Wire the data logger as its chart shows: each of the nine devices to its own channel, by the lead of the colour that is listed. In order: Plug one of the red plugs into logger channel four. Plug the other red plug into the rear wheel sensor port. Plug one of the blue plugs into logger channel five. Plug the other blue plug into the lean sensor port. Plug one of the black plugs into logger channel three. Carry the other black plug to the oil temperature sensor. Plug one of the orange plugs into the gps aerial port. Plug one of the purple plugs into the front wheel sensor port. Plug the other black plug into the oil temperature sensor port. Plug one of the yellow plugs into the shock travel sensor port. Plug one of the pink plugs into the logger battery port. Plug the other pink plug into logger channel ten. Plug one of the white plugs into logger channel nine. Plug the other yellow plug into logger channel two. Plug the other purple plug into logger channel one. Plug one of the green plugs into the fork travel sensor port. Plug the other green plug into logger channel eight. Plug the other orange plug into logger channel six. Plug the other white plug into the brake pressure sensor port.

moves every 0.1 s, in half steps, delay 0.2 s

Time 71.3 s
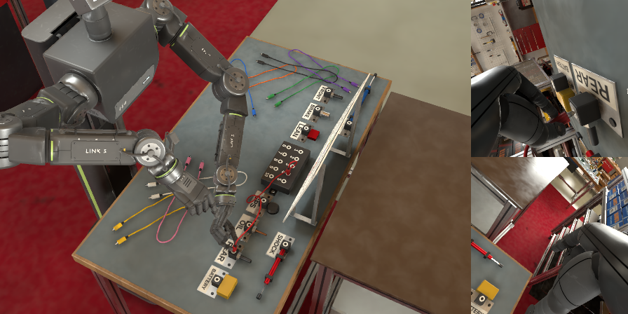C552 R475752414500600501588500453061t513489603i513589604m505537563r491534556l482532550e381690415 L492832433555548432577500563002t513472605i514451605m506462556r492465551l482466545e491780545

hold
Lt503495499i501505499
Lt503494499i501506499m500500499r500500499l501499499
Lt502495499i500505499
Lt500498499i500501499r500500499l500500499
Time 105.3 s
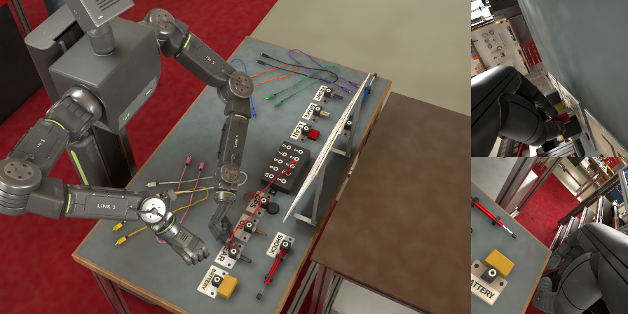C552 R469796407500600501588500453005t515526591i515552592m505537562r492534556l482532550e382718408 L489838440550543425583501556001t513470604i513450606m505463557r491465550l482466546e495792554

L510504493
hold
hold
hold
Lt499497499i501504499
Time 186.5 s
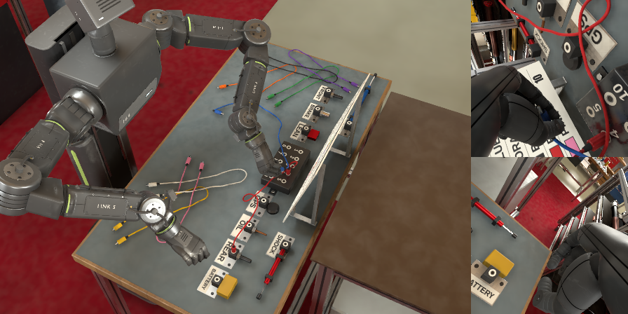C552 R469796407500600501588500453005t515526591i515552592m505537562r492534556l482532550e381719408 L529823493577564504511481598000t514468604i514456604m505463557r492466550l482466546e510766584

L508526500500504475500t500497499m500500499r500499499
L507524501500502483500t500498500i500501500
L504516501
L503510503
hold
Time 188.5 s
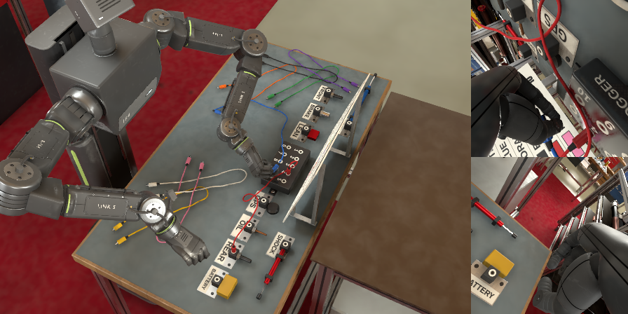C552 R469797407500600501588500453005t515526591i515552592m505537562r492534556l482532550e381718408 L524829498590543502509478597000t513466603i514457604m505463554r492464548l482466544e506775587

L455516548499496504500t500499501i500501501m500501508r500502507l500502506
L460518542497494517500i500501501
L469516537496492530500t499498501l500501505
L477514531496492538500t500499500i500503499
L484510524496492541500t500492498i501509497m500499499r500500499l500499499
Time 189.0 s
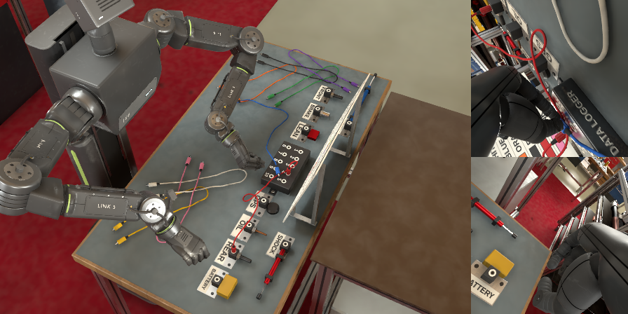C552 R469796407500600501588500453005t515526591i515552592m505537562r492534556l482532550e381718408 L514832508588548503508480598000t513467605i514456606m505464562r492466555l482468549e504776594

L487508518494492542500t501487495i502514495m500500497r500500497l500500498
L490508516494494542500t502485494i503515494l501500498
L493506516493494544500m500500497r500500497l501500498
L493508516493494544500t502490496i499510496m500500497l501500498
L494506517491492542500t503493498i501505498r500500498l500500498
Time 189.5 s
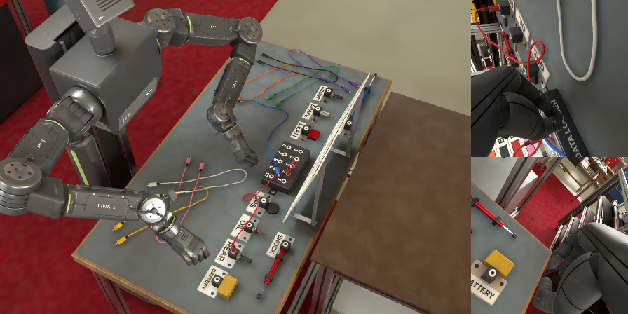C552 R469797407500600501588500453005t515526591i515552592m505537562r492534556l482532550e381718408 L511835513568573505508486599000t511465604i516459605m505464560r492466553l483467548e503771601

L494506517493492541500r500499499l500499499
L494506514494492542500t502492498e501466518
L497506514493494544500t502494499i500501500m500500501r499499501l500500501
L497508514493494544500t501498500i499497501m500500502
L496508516491494542500t501506500i498489502m500500504r500500502l500501502
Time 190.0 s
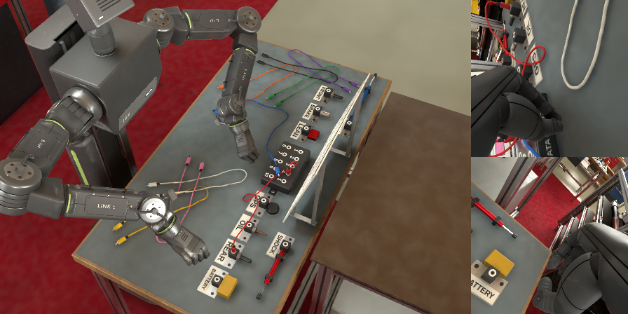C552 R469796407500600501588500453005t515526591i515552592m505537562r492534556l482532550e382718408 L509836516545589504506492600000t511467605i515460604m506464557r492466551l483466546e503767606

L493510516493494538500t501512499i498485500m500500504l500501503
L493510516494494531500i498484500r500500502l500501502
L493510513494496523500i499490499r500500502
L493508510496496516500i500496499l500500501
hold
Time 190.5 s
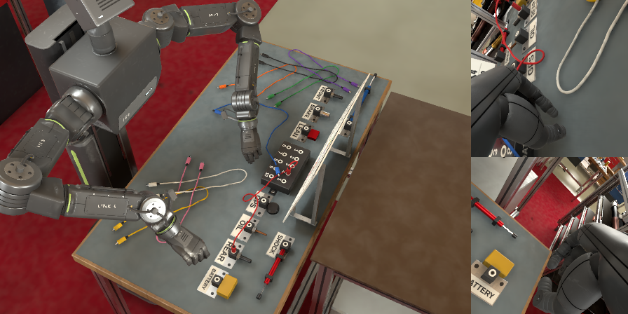C552 R469796407500600501588500453005t515526591i515552592m505537562r492534556l482532550e382718407 L507839519514599501502499600010t512477604i513444606m506464562r492466554l482468549e503761609

Lr500500501
hold
hold
L496494501t500498500i500502500
L494486500501500501500
L499470499500494503500t501493499i501507499m500500499r500500499l500499499
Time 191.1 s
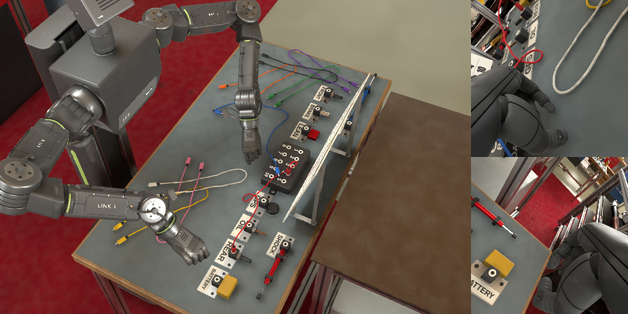C552 R469796407500600501588500453005t515526591i515552592m505537562r492534556l482532550e382718407 L506839520509600499501500600013t512479604i513443605m506464562r492466555l482468550e502761609

L503460497500486506500t500501500i499500500m500500501r500501500l500499500
L508454497499476510500t500496499i500504499m499500500r500500499l500500499
L513456496499468513500t500501501i500498501m500500501r500500501l500500501
L517462494499462516500t500497500i500503500m500500499r499500500l501500500
L521470493497458517500t501493498i501508498m500500498r500500498l500500498
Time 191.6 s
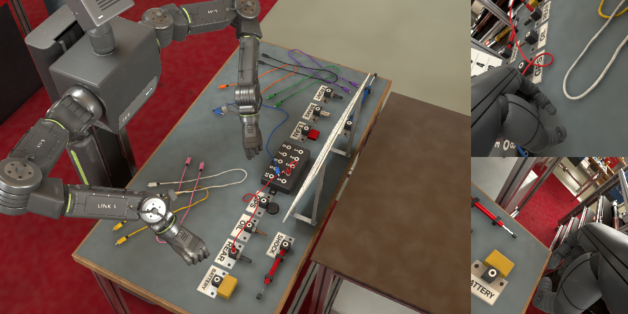C552 R469796407500600501588500453005t515526591i515552592m505537562r492534556l482532550e382718407 L507832520505600500491500600007t513475604i513447605m505464562r492466555l482467549e502758612

L521476493494456517500t500501500i500499500m500499500r500500501l501500500
L518482493493456516500m500500501r500500501l500500501
L518484493493456516500e501498501
L517486494491456514500
L518490493491456514500
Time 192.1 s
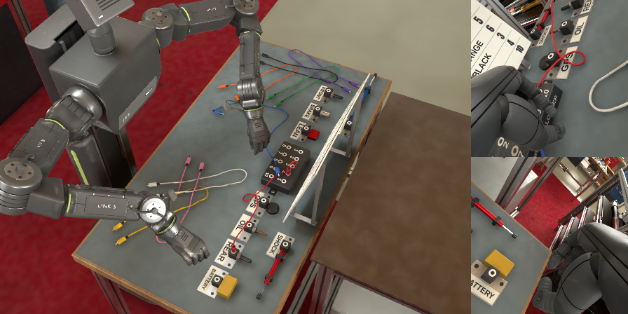C552 R469796407500600501588500453005t515526591i515552592m505537562r492534556l482532550e382718407 L511825518492600496460500592007t513474604i513447605m505463562r492466556l482467550e501758612

L518492493489456514500
L518494493489456514500
L518496493487458513500
L517496494487458510500
L518498496487456510500
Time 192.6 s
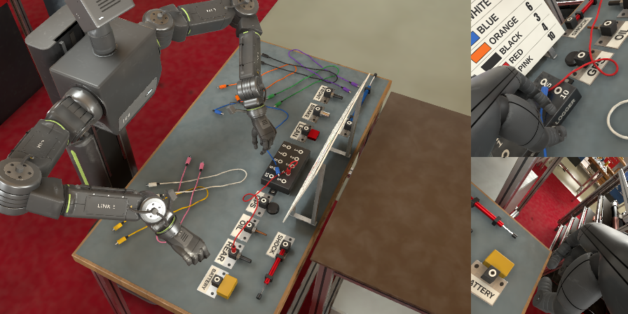C552 R469796407500600501588500453005t515526591i515552592m505537562r492534556l482532550e381718408 L515823516485598487435500576008t513475604i513446605m505464562r491466556l482467550e501760613

L518500496486456508500
L518500496486456508500
L518500493484456507500
L517502492483456506500
L516504493483456506500e500518492
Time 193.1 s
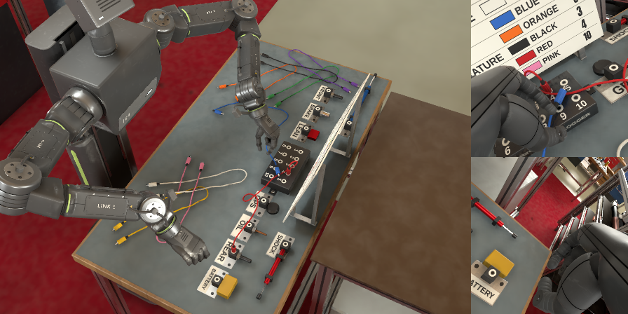C552 R469796407500600501588500453005t515526591i515552592m505537562r492534556l482532550e381718408 L519822515484594472414500550008t513475604i513446605m505464562r491466556l482467550e500763612

L517504494482456504500
L516506493482456504500
L514510492483456503500
L514512489483458500500
L514512486484460499500
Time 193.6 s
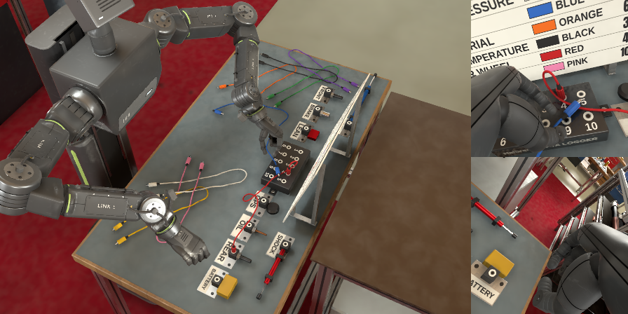C552 R469796407500600501588500453005t515526591i515552592m505537562r492534556l482532550e381718408 L523823513491589455402500519008t513475604i513446605m505464562r491466556l482467550e500768611

L513516487486464500500
L510518487489470500500
L506520489493480499500
L501518490494488497500
L499514493
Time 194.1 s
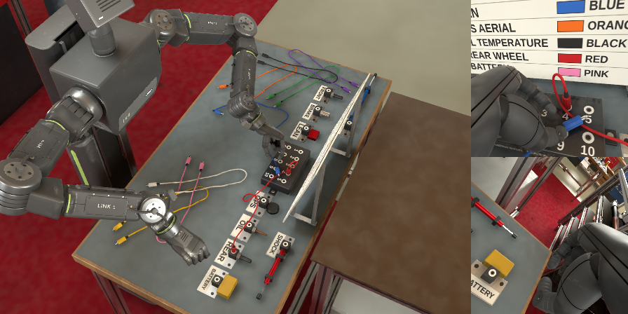C552 R469796407500600501588500453005t515526591i515552592m505537562r492534556l482532550e381718408 L527826509506583445401500489008t513475604i513446605m505464562r491466556l482467550e499777604

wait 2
L499502501
hold
L499504501
L500508497e504494493
L500512494501498501500
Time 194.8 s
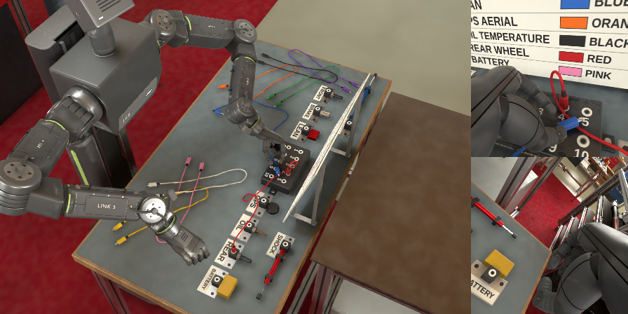C552 R469796407500600501588500453005t515526591i515552592m505537562r492534556l482532550e381718408 L527828508509582444401501485008t513475604i513446605m505464562r491466556l482467550e499779603

L503518492503496500500
L503524489504494501500
L501526487504494501500
L501524490
L499518496
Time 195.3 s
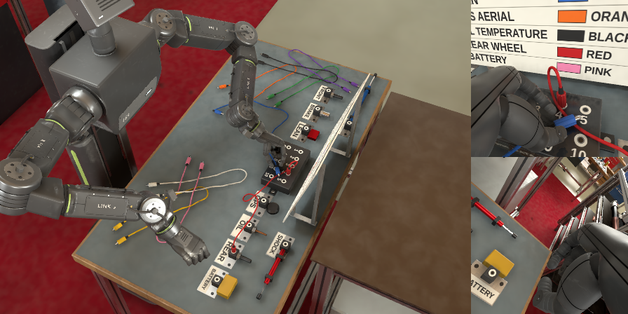C552 R469797407500600501588500453005t515526591i515552592m505537562r492534556l482532550e382718407 L528831506510583445401500483008t513475604i513446605m505464562r491466556l482467550e500781599

L500512500501498499500
L499506501
L499504501
hold
Lt500498500i500502500
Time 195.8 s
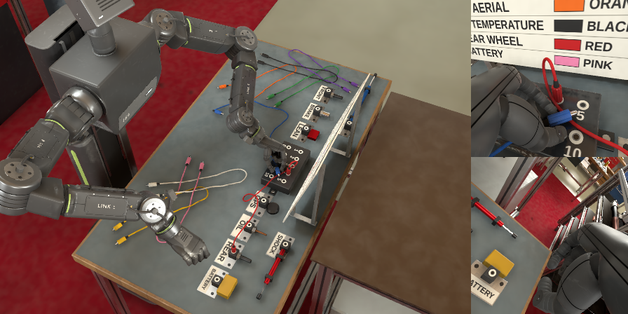C552 R469796407500600501588500453005t515526591i515552592m505537562r492534556l482532550e382718407 L528834505511584446402501481008t513475604i513446605m505464562r491466556l482467550e499782597

Lt500496500i500504500
Li500504500
Lt500496500i500505500
Lt500498500i500505500
Lt500498499i500503499r500500499l500500499
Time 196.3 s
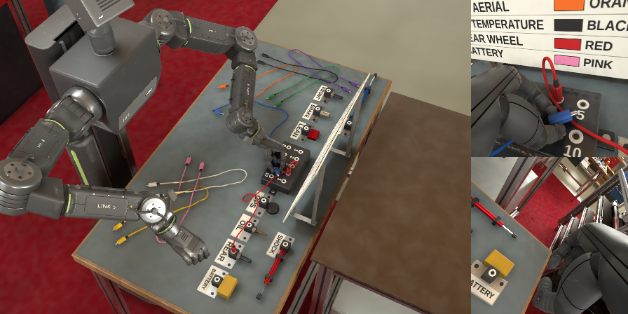C552 R469796407500600501588500453005t515526591i515552592m505537562r492534556l482532550e382718407 L528834505511584447402501481004t513472604i513449606m505464562r491466556l482467550e499782597

Lt501495498i501505498m500500498r500500497l500500498
Lm500500497
Lt501492498i501506498l501500498
Lt500493499m500500497r500500498l501500498
Lm500500497r500500498
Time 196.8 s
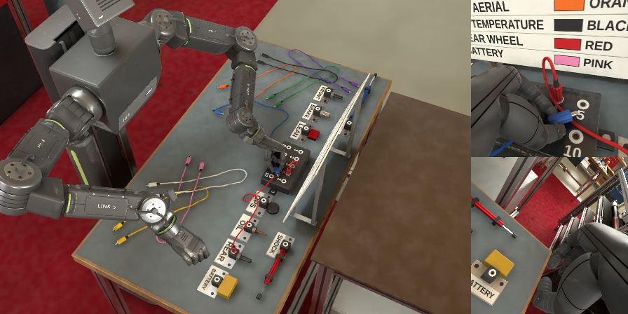C552 R469796407500600501588500453005t515526591i515552592m505537562r492534556l482532550e382718407 L528834505511584447402501481003t513472604i513450605m505464560r491466553l482467548e499782597

Lr500500498l500500498
L499500501
L496492501
L493482501501502501500m500499499r500499499l500499499
L489466500506508503500
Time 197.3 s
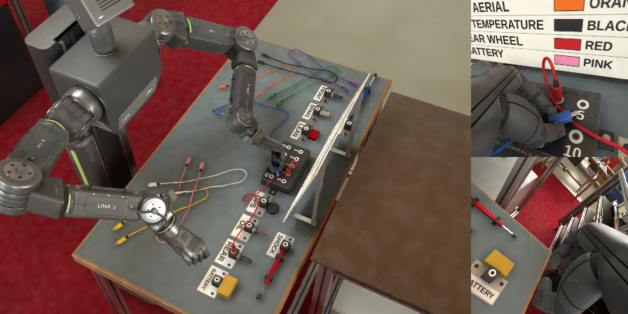C552 R469796407500600501588500453005t515526591i515552592m505537562r492534556l482532550e382718407 L528834505511584447402501481002t512472605i513450605m506463557r492466551l482467546e500782597

L487452496511514503500
L487446493518522501500
L489450491524530501500e527454493
L492458489525534500500
L494468489528536500500
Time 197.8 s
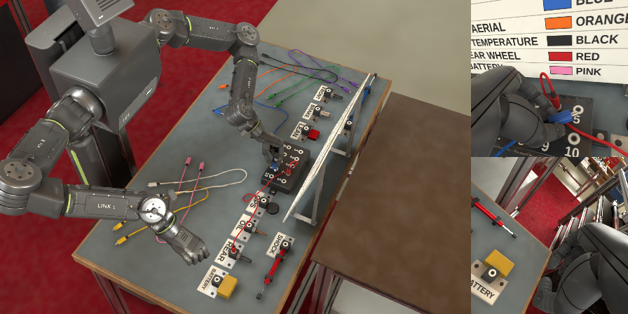C552 R469796407500600501588500453005t515526591i515552592m505537562r492534556l482532550e382718407 L525824504504589454400501493003t512472605i513450605m506462556r492466550l482466545e503777597

L496474487527536499500
L496480487528536497500
L496482487527534496500
L497486489528534494500
L500488489527536493500
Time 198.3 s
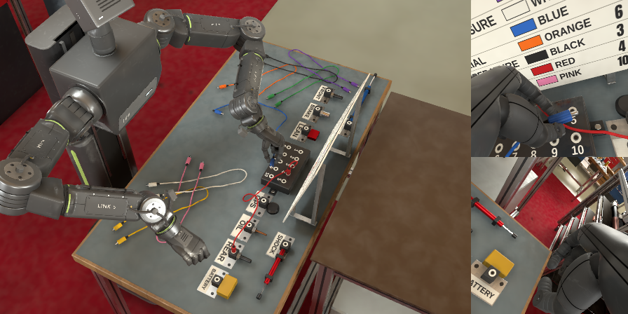C552 R469796407500600501588500453005t515526591i515552592m505537562r492534556l482532550e381718408 L524818502496597474402501520003t512472605i513450605m506462556r492466550l482466545e507770593

L501490490527536490500t502493498r500499499
L501492490527536490500e514472475
L499494490525536489500
L499494490524534487500
L499496490524534484500
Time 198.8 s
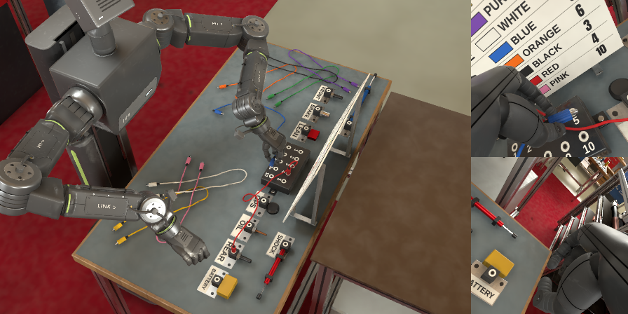C552 R469796407500600501588500453005t515526591i515552592m505537562r492534556l482532550e381718408 L525816499498600496411500545003t513472605i513450605m506462556r492465549l482466545e510764588

L499498490523534483500
L500498492523536483500
L497500492521536482500
L499502493520536480500e507480482
L499502493518536479500
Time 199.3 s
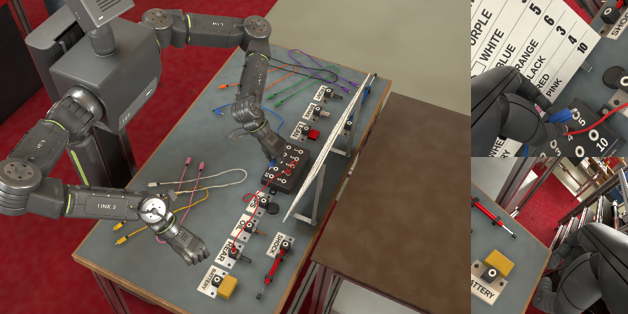C552 R469797407500600501588500453005t515526591i515552592m505537562r492534556l482532550e381718408 L525815497512599512426500567003t513472605i513450605m506462556r492465549l482466545e511761583

L499502493518534479500
L499504493517534477500
L500506494516534476500
L500506494514536475500
L499506496513536476500
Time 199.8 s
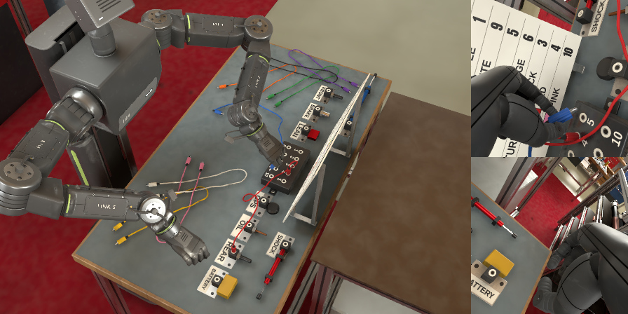C552 R469797407500600501588500453005t515526591i515552592m505537562r492534556l482532550e381719408 L526815496530593519444501583003t514472605i513450605m506462556r492465549l482466545e512759580

L499508496511536475500
L500510497510536473500t499493498
L501512499509536472500
L503510500507536473500e500492508
L504512501506534475500
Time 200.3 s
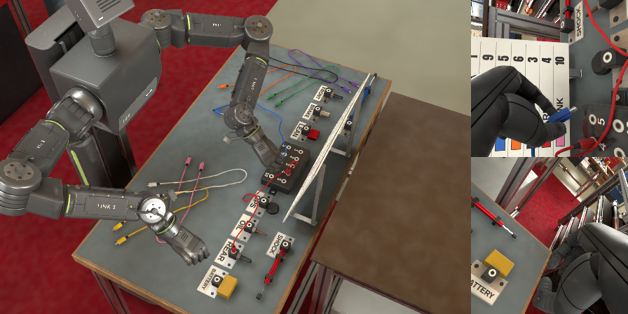C552 R469797407500600501588500453005t515526591i515552592m505537562r492534556l482532550e381718408 L527816494555582515472501596003t513472605i513450605m506462556r492465549l482466545e512759580

L504514501504534473500
L504516501503536472500
L506518500500536472500
L508522503499536470500
L511526506497534472500
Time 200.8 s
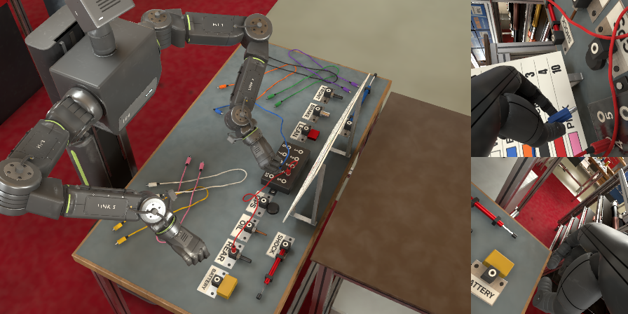C552 R469797407500600501588500453005t515526591i515552592m505537562r492534556l482532550e381718408 L528819493573568501499501600003t513472605i513450605m506462556r492465549l482466545e512760584

L510534507497532475500
L510540507497526480500
L510540507497518486500e491518511
L510534507497510492500
L506522506499506496500
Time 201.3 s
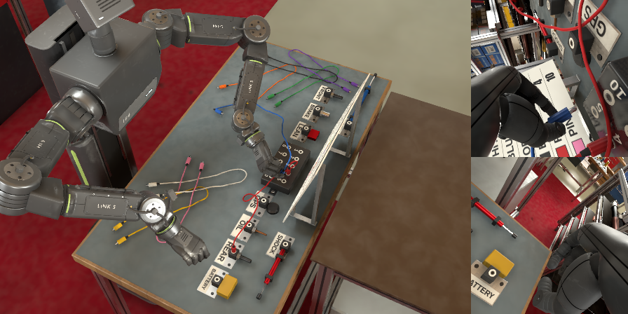C552 R469796407500600501588500453005t515526591i515552592m505537562r492534556l482532550e381718408 L531825493582554483520501598003t513471605i513450605m506462556r492465549l482466545e510765589

hold
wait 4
L500500500
L500498500
hold
hold
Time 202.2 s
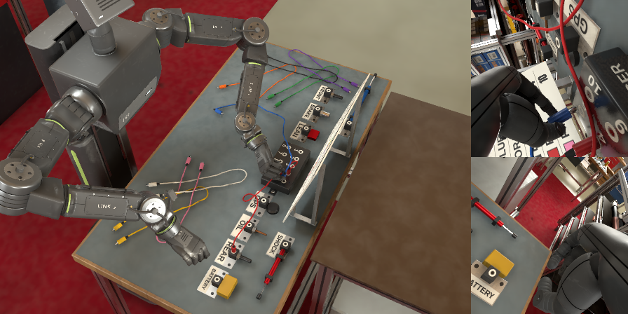C552 R469796407500600501588500453005t515526591i515552592m505537562r492534556l482532550e382718407 L532828494582553480523501597003t513471605i513450605m506462556r492465549l482466545e509766589

hold
L504504501
L508504503
L510506504
L510506504
L506506503
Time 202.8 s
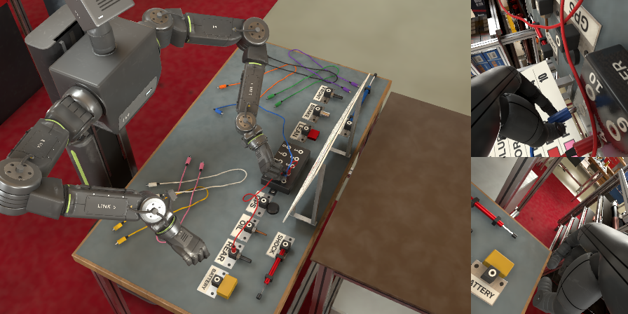C552 R469796407500600501588500453005t515526591i515552592m505537562r492534556l482532550e382718407 L533828493582553480523501597003t513471605i513450605m506462556r492465549l482466545e509766589

L503506503
L499506501
L499506501
L497506503
L497506503
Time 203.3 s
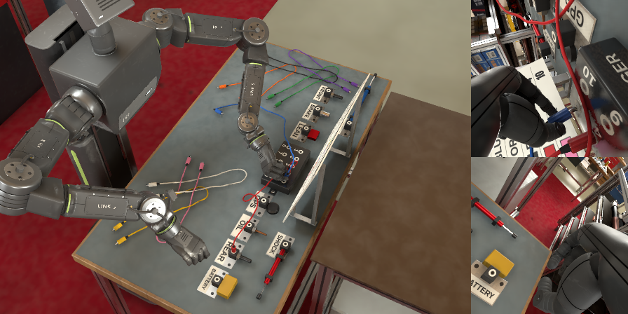C552 R469796407500600501588500453005t515526591i515552592m505537562r492534556l482532550e382718407 L534829494582553480523501597003t513471605i513450605m506462556r492465549l482466545e509767589

hold
hold
L499504501
hold
hold
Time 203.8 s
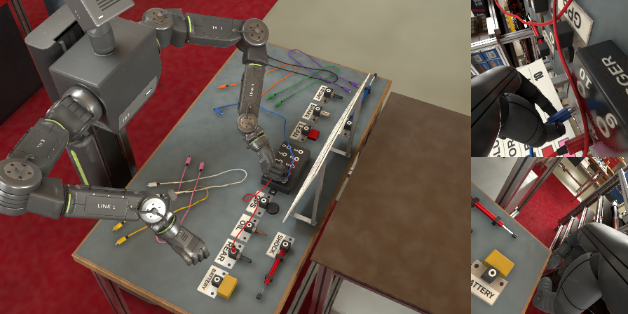C552 R469796407500600501588500453005t515526591i515552592m505537562r492534556l482532550e382718407 L534829494583553480523501597003t513471605i513450605m506462556r492465549l482466545e509767589

Lt500491497i501507498m500500499
L496502501t500490497i501508498m500500498r500500499l500500499
L493502501i501509498
L490504501i502510497m500500498r500499498l500499498
L492504503
L493504501
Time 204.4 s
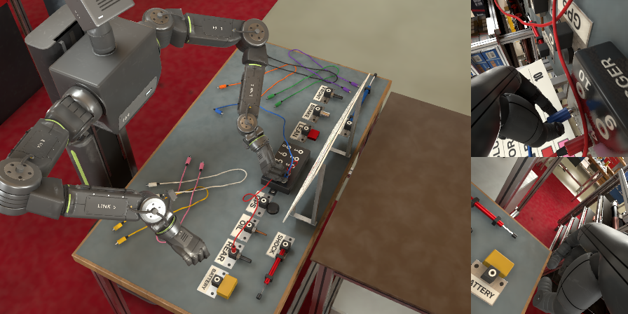C552 R469797407500600501588500453005t515526591i515552592m505537562r492534556l482532550e382718407 L533830494583553480523501597002t512470604i513450606m506462554r492465548l482466544e509767589

L496506501
hold
hold
hold
L499504501t503489496i501512496
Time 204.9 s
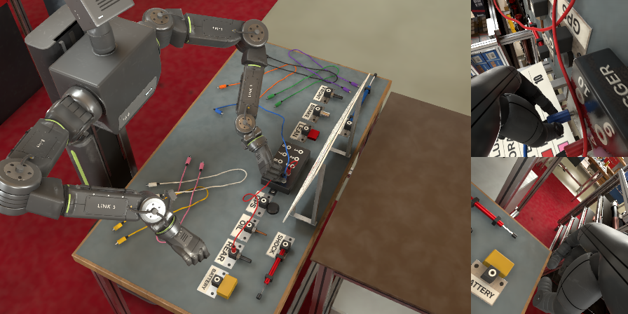C552 R469796407500600501588500453005t515526591i515552592m505537562r492534556l482532550e382718407 L532830494583553480523501597002t511470604i513450606m506462553r492464547l482465543e508768589

L499506501t504482493i503519492
L499508501t505477490i504523489
L499510501
L499512501i504524489
L500516503m500500499
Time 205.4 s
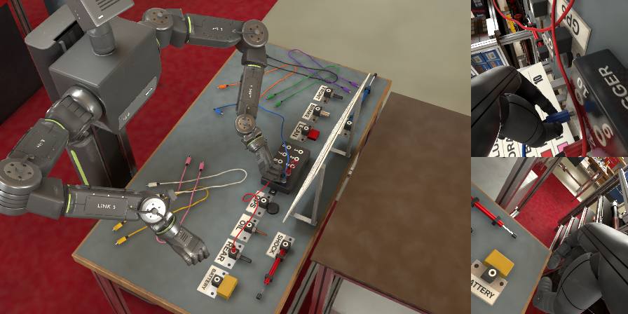C552 R469796407500600501588500453005t515526591i515552592m505537562r492534556l482532550e382718407 L532830494583553480523501597000t511469604i514450606m506462553r492464547l482465543e508768589

L500516506
L500518506
L501518504t508479491
L501518504
Lt511479491
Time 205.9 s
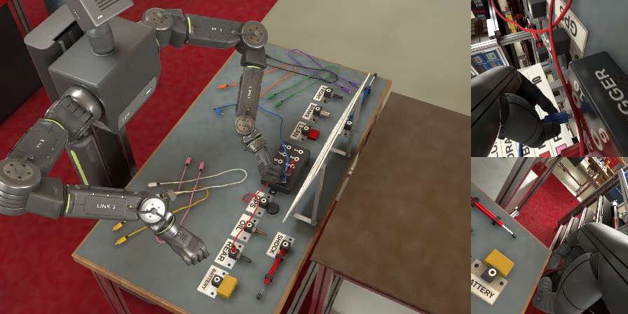C552 R468796407500600501588500453005t515526591i515552592m505537562r492534556l482532550e382718407 L532831493583552480523502597000t508468603i514450606m506462553r492464547l482465543e508769588

hold
L503514506
hold
Lt513479491
hold
L501514507t514480491i504523490
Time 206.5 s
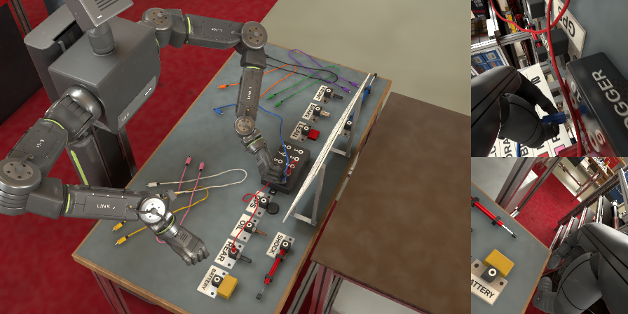C552 R468796407500600501588500453005t515526591i515552592m505537562r492534556l482532550e382718407 L532832493583552480523502597000t507468603i514450606m506462553r492464547l482465543e508770588

L503514508
L501514510t514480492i504522491
L501512510
hold
L500508506t508481492i504522491
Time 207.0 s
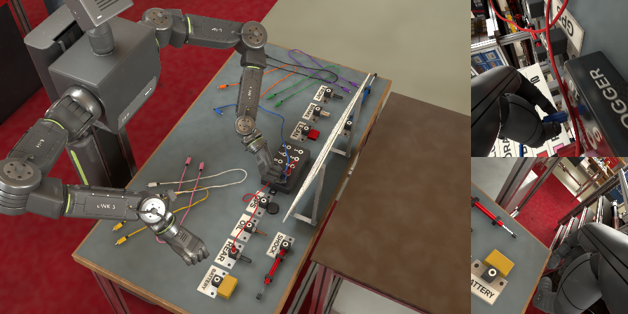C552 R469797407500600501588500453005t515526591i515552592m505537562r492534556l482532550e382718407 L532832494583553480523501597000t512469604i513450606m506462553r492464547l482465543e508770589

L500508506
hold
hold
hold
hold
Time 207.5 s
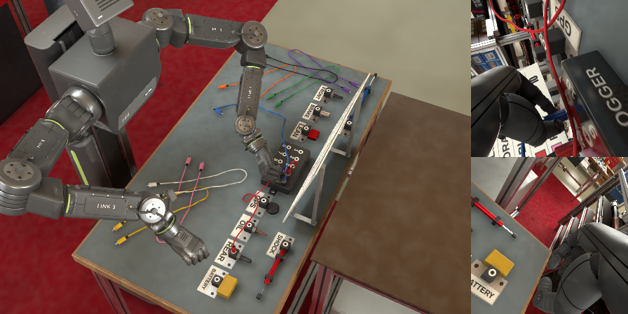C552 R469796407500600501588500453005t515526591i515552592m505537562r492534556l482532550e382718407 L532832494583553480523501597000t513468604i513449606m506462553r492464547l482465543e508770589

L500506506t504491497i502512496
L500502506t499500500i500501500
Lt500501500i500499500
L499502504t500502500i500499500
L493502504t501502500i500499500
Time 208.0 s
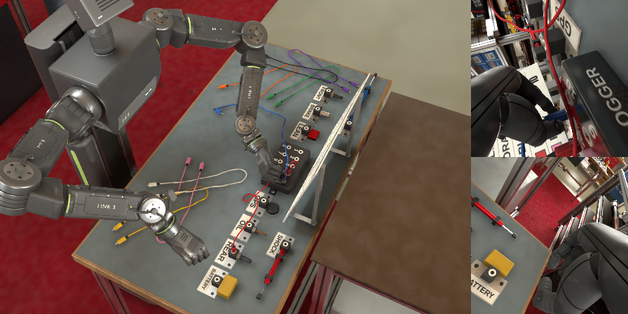C552 R469797407500600501588500453005t515526591i515552592m505537562r492534556l482532550e382718407 L532832495582553480523501597002t513469604i513447607m506462553r492464547l482465543e508770590

L487500504t501503500i500499499
L477498506t500507500i500495498m500501504r500502502l500501502
L472494508t500507500r500502503
L470492510i499497499m500500505r500502504l501502505e504490504
L473488507i500501500m500500505r500501505l500501503
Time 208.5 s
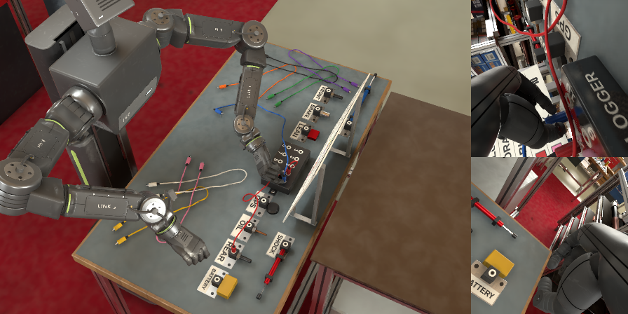C552 R469796407500600501588500453005t515526591i515552592m505537562r492534556l482532550e382718407 L530832495582553480523501597008t513474604i513443605m506463554r492465548l481465544e507770590

L482490504m500500505
Lt499501501m500500502r500500503l500500501
Lm500500502r500500502l501500503
hold
hold
